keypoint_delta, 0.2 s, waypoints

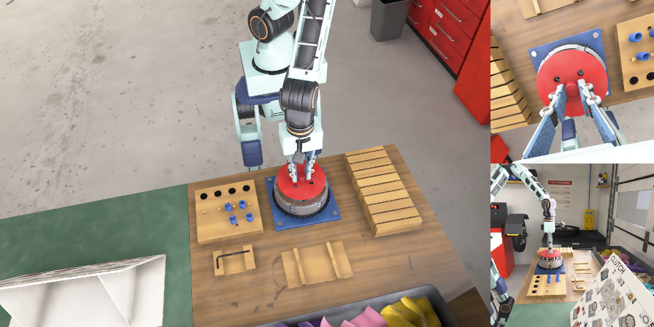R 53 774 573, 0 100 0, -99 0 -13, 25. Base. Camera 903, -10 77 62, 99 13 0

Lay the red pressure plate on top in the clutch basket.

R500505500488500498512500502 B500500500
